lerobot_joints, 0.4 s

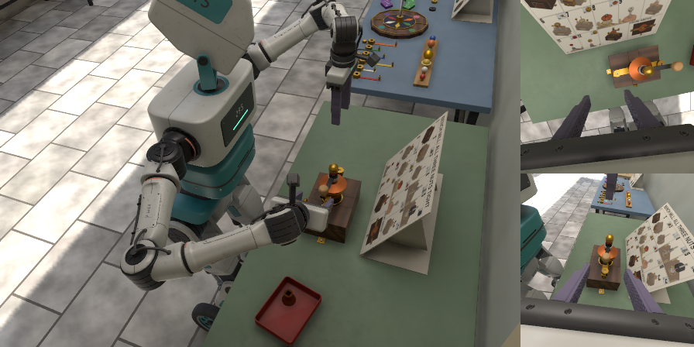R joints 86 69 -73 102 -42 73 -59, 431 -172 270, -1 82 -58, 100 1 0, 70. L joints 121 33 -88 97 118 -105 -116, 409 135 319, 1 -1 -100, -5 -100 1, 70. Torso joints 327. Base. Camera 650 -856 1093, -33 62 -71, 92 39 -8
{"right_j1.pos": 86.4, "right_j2.pos": 69.4, "right_j3.pos": -73.1, "right_j4.pos": 102.2, "right_j5.pos": -42.2, "right_j6.pos": 73.2, "right_j7.pos": -59.2, "right_grip.pos": 55, "left_j1.pos": 120.7, "left_j2.pos": 33.4, "left_j3.pos": -87.9, "left_j4.pos": 96.6, "left_j5.pos": 118.2, "left_j6.pos": -104.7, "left_j7.pos": -115.5, "left_grip.pos": 55, "t1.pos": 327.0, "forward.pos": 0.0, "left.pos": 0.0, "turn_left.pos": 0.0}

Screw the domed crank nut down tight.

{"right_j1.pos": 86.3, "right_j2.pos": 69.4, "right_j3.pos": -73.1, "right_j4.pos": 102.2, "right_j5.pos": -42.3, "right_j6.pos": 73.1, "right_j7.pos": -59.2, "right_grip.pos": 55, "left_j1.pos": 121.7, "left_j2.pos": 34.0, "left_j3.pos": -89.2, "left_j4.pos": 96.6, "left_j5.pos": 118.8, "left_j6.pos": -104.8, "left_j7.pos": -116.5, "left_grip.pos": 55, "t1.pos": 327.1, "forward.pos": 0.0, "left.pos": 0.0, "turn_left.pos": 0.0}
